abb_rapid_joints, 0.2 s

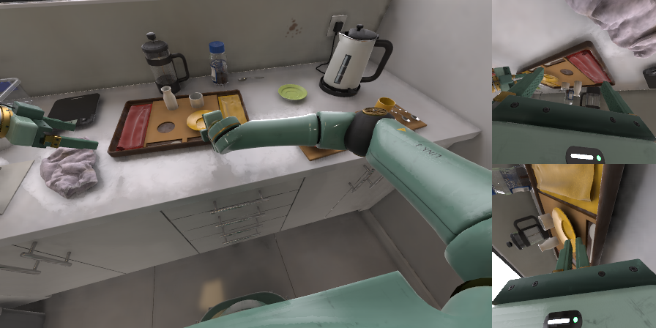R joints 83 17 -93 91 37 -71 10, 646 6 49, 81 22 -54, -52 -14 -84, 8. L joints 103 68 -96 92 126 -59 -15, 592 334 131, 44 -47 -77, 73 68 0, 109. Torso joints 273. Base. Head -12 52. Camera 167 -15 451, 60 -13 -79, -21 -98 0
T_ROB_R: MoveAbsJ [83.3,17.4,-93.3,90.8,36.7,-71.1,9.6], vmax, fine, tool0;
T_ROB_R: g_MoveTo 8.3;
T_ROB_L: MoveAbsJ [103.3,68.4,-95.8,92.2,126.1,-59.5,-14.8], vmax, fine, tool0;
T_ROB_L: g_MoveTo 108.6;
Set_torso [272.7];
Set_base [0.0,0.0,0.0];
Set_head [-12.0,51.9];

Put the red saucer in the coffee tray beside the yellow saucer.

T_ROB_R: MoveAbsJ [83.8,18.4,-92.8,92.6,37.7,-72.3,9.6], vmax, fine, tool0;
T_ROB_R: g_MoveTo 9.1;
T_ROB_L: MoveAbsJ [103.3,68.4,-95.8,92.3,126.0,-59.5,-14.7], vmax, fine, tool0;
Set_base [-0.1,0.0,0.0];
Set_head [-12.1,51.9];
